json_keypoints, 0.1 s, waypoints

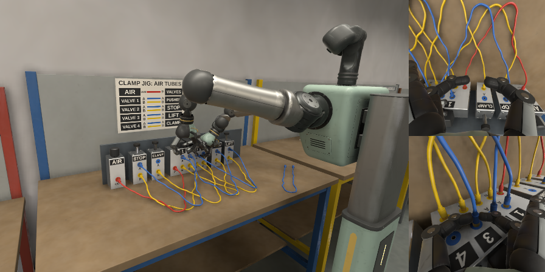R 641 265 96, 14 55 -82, -1 83 56, 8, tips 0 -16 128, 23 96 135, 0 10 130, -23 104 128. L 474 442 188, 9 0 -100, 1 100 0, 24, tips 0 22 129, 23 -103 129, 0 -20 131, -23 -102 130. Base. Camera -400 934 527, 80 -55 -25, -55 -83 4
{"right": {"points": [624.0, 198.1, 194.6, 641.1, 253.0, 88.4, 640.9, 276.1, 104.0], "thumb": [0.0, -15.6, 127.8], "index": [23.0, 96.2, 134.8], "middle": [0.0, 10.0, 130.4], "ring": [-23.0, 103.6, 128.0]}, "left": {"points": [462.7, 442.5, 307.4, 473.7, 464.4, 187.9, 473.4, 420.6, 187.9], "thumb": [0.0, 21.6, 128.9], "index": [23.0, -102.5, 128.8], "middle": [0.0, -19.8, 131.0], "ring": [-23.0, -102.1, 129.5]}, "base": [0.0, 0.0, 0.000]}

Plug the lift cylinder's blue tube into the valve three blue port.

{"right": {"points": [628.9, 197.0, 194.1, 646.2, 251.9, 87.9, 646.0, 275.1, 103.6], "thumb": [0.0, -15.3, 127.5], "index": [23.0, 96.9, 133.7], "middle": [0.0, 11.0, 130.4], "ring": [-23.0, 104.6, 127.2]}, "left": {"points": [464.4, 442.1, 307.1, 474.5, 464.0, 187.5, 474.6, 420.0, 187.6], "thumb": [0.0, 22.3, 128.7], "index": [23.0, -102.6, 128.7], "middle": [0.0, -19.7, 131.0]}, "base": [0.1, -0.8, 0.000]}
